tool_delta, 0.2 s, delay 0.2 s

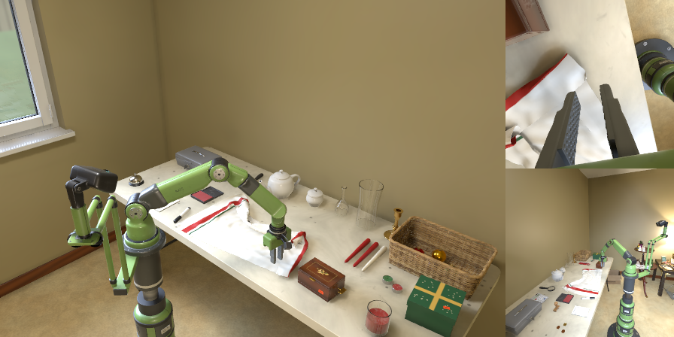R 95 1075 1308, 0 100 0, -76 0 -65, 26. Camera 1153, 0 45 89, 100 0 0

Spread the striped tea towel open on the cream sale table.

R502490531500500536500
